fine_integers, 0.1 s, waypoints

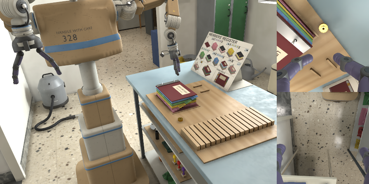R 470 -217 395, 0 0 -100, 0 100 0, 126, tips 0 -74 146, 0 74 147. L 150 525 123, 12 15 -98, -80 61 0, 35, tips 0 26 146, 0 -25 147. Base. Camera 1310 -108 679, -85 26 -46, 34 93 -10
46964,-21665,39452,-2,-31391,21,12610,0,-7439,14612,0,7364,14674,15012,52457,12265,-13182,26617,1189,3474,0,2612,14580,0,-2521,14686,0,0,0

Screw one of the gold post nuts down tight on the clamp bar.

46995,-21651,39462,-1,-31408,10,12610,0,-7436,14613,0,7360,14675,13691,53063,10685,-4562,27965,615,3412,0,2616,14578,0,-2534,14685,33,-4,0
